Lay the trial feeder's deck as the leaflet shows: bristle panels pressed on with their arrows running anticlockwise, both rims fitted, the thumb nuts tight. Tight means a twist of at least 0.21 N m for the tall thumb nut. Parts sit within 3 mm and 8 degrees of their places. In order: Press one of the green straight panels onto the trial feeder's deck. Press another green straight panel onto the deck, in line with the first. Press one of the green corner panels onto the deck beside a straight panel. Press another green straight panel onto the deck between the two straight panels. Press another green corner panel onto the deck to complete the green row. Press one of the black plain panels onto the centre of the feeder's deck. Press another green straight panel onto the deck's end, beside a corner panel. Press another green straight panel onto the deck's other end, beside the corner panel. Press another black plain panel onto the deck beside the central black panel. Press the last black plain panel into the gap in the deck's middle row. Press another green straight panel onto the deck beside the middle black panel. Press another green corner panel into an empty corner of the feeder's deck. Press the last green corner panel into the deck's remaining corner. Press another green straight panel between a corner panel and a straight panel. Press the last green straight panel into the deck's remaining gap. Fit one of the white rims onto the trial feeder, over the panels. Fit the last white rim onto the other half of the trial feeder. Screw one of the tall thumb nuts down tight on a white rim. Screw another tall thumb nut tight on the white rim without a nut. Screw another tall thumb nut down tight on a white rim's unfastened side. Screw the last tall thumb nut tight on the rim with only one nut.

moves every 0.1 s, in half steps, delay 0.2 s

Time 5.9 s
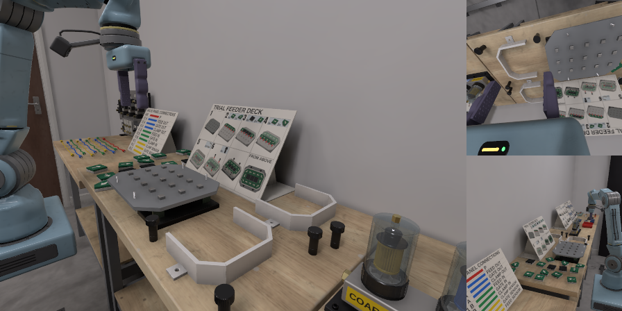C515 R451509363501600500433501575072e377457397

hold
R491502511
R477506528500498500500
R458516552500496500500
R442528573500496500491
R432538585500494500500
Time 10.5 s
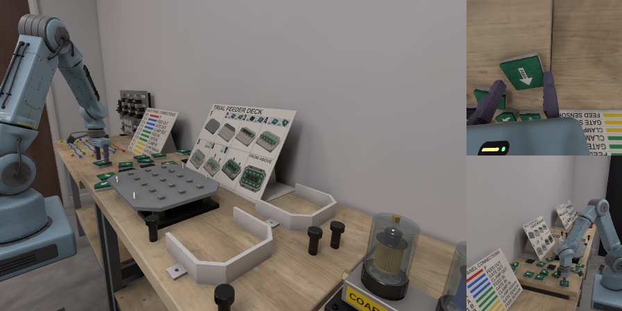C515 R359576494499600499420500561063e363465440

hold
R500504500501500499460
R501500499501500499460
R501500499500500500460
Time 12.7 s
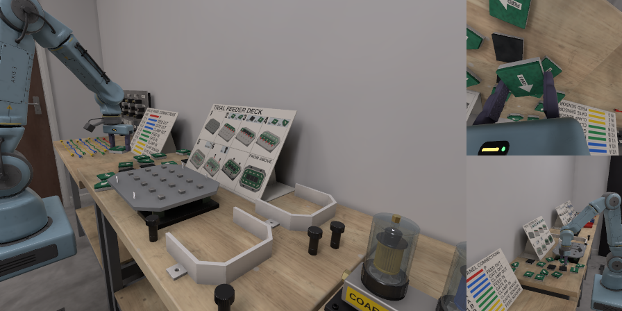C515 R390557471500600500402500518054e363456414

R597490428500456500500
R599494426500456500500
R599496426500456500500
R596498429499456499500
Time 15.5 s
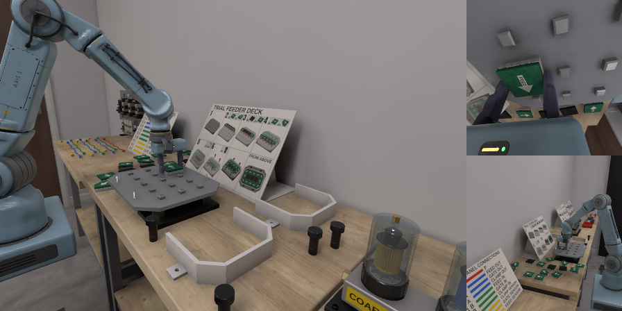C515 R448564428503600501425502434054e388461405

R500494500499500501510
R500494500499500501506
hold
hold
hold
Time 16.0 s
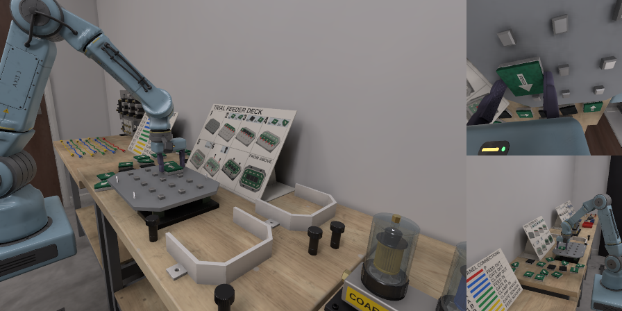C515 R448563428503600500425502434062e388461405

R500494500
R500486500
R500468500
R498452510
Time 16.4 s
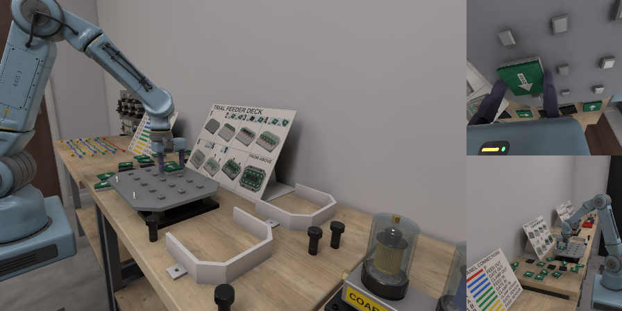C515 R448563428502600500425501434060e388461405

R495452549500498500500
R490468593499494501503
R487488619499494501500
R486502623501494501500
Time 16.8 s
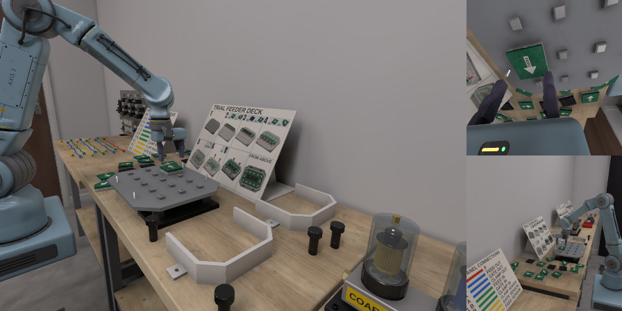C515 R447554432502600500425502434060e383459405

R485510626501492501500
R486514623500492500500
R484518624500494500500
R487520624500494500500
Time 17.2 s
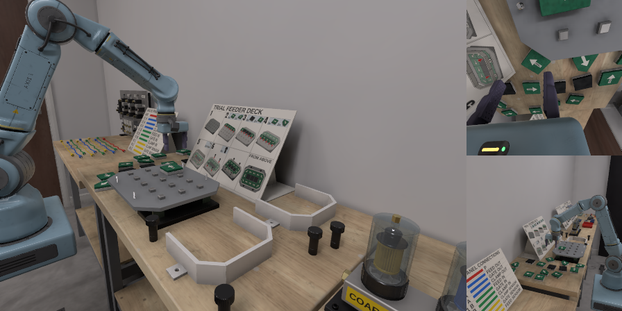C515 R444553459501600500428501430063e388463415

R487522624500494500500
R486522623500494500500
R486524623501492501500
R487526624501492501500
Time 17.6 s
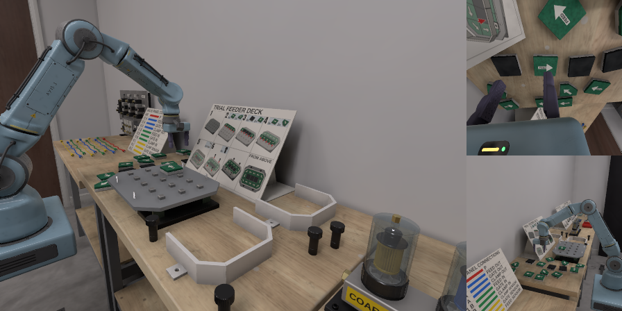C515 R441558486501600500432500427063e395470430

R487528621500494500500
R487530621500494500500
R487532621500494500500
R487532613501494499500
